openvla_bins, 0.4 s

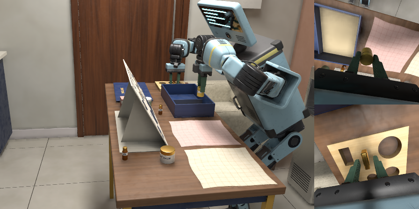R 107 -134 1936, -4 94 35, -98 3 -20, 34. L 203 -75 1437, -4 94 35, 18 35 -92, 31. Base. Camera 589, 4 -94 -35

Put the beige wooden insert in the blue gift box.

129 128 128 128 128 128 1 128 128 128 128 128 128 58 128 128 128
